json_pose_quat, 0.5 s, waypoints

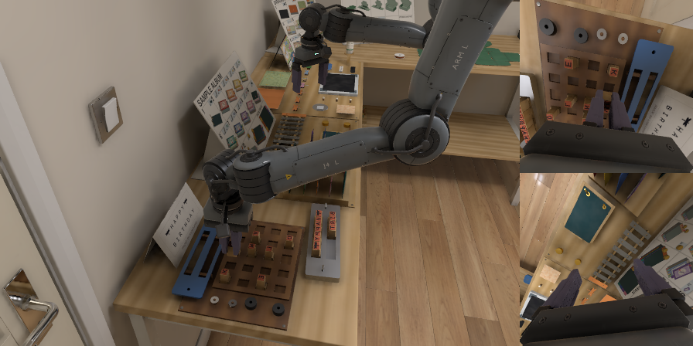R 341 -272 210, 0 0 -100, 71 71 0, 94. L 444 344 76, 0 0 -100, 100 -1 0, 15. Base. Camera 238 953 735, 18 -79 -58, -98 -20 -2
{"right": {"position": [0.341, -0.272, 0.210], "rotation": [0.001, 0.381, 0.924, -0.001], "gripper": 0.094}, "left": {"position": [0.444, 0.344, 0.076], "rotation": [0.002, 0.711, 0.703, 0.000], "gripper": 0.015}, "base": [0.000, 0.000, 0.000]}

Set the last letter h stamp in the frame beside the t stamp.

{"right": {"position": [0.340, -0.272, 0.210]}, "left": {"position": [0.275, 0.256, 0.084], "rotation": [0.001, 0.696, 0.718, -0.002], "gripper": 0.000}}
